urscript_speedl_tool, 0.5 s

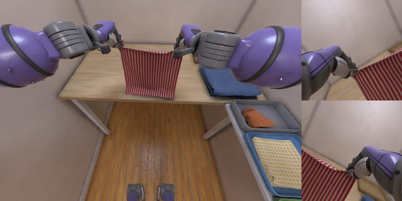R 112 232 430, -13 82 56, 2 -56 83, 0, tips 16 41 125, 25 51 126, 4 48 126, -10 43 56. L -133 231 458, 21 82 52, -15 56 -82, 0, tips 15 -41 125, 26 -50 126, 9 -52 127, -10 -43 55. Base. Head 0 54. Camera 1314, 0 81 58, 100 0 0

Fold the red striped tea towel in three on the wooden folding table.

speedl(in_tool([-0.013, 0.015, 0.061, 0.09, 0.01, 0.02]), a=5) # right
rq_move(255) # right
set_thumb([0.000, 0.000, 0.000]) # right
set_index([0.000, 0.000, 0.000]) # right
set_middle([0.000, 0.000, 0.000]) # right
set_ring([0.000, 0.000, 0.000]) # right
speedl(in_tool([-0.009, -0.014, 0.062, -0.10, 0.00, -0.01]), a=5) # left
rq_move(255) # left
set_thumb([0.000, 0.000, 0.000]) # left
set_index([0.000, 0.000, 0.000]) # left
set_middle([0.000, 0.000, 0.000]) # left
set_ring([0.000, 0.000, 0.000]) # left
set_base([0.000, 0.000, 0.000])
set_head([0.00, 0.00])
